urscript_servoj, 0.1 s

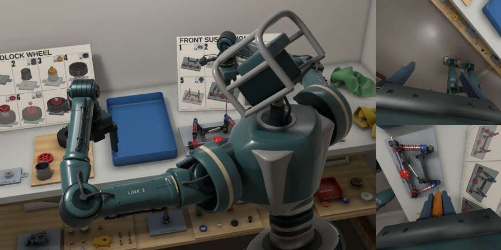R joints 79 43 -66 83 -101 105 152, 533 -273 157, 0 0 -100, 90 -44 0, 20. L joints 128 78 -96 113 111 -115 39, 339 372 308, 0 0 -100, 0 -100 0, 110. Torso joints 406. Base. Camera -733 849 1213, 65 -49 -58, -61 -79 -3
servoj([1.3733, 0.7573, -1.1502, 1.4419, -1.7573, 1.8258, 2.6605]) # right
rq_move(209) # right
servoj([2.2362, 1.3542, -1.6781, 1.9650, 1.9333, -2.0083, 0.6868]) # left
rq_move(0) # left
set_torso([0.406])
set_base([0.000, 0.000, 0.0000])

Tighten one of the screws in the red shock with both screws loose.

servoj([1.3757, 0.7517, -1.1384, 1.4365, -1.7552, 1.8445, 2.8362]) # right
rq_move(220) # right
servoj([2.2374, 1.3569, -1.6773, 1.9673, 1.9338, -2.0092, 0.6870]) # left
set_base([0.000, 0.000, -0.0001])
